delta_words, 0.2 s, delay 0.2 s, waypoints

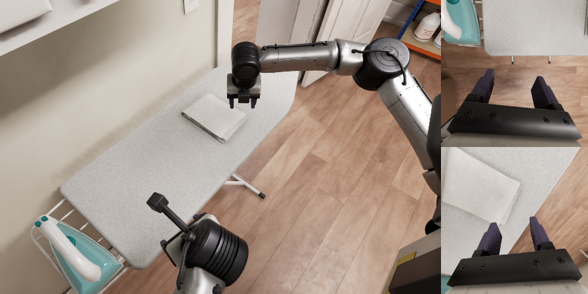R 81 613 616, 5 98 17, 100 -5 -2, 54. L -60 556 178, -35 85 40, 76 0 65, 70. Base. Camera 1640, 2 81 58, 100 -2 0

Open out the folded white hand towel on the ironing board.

R left 40 down 33 away 5 tipaway 3 cw 16 L right 0 B500500500
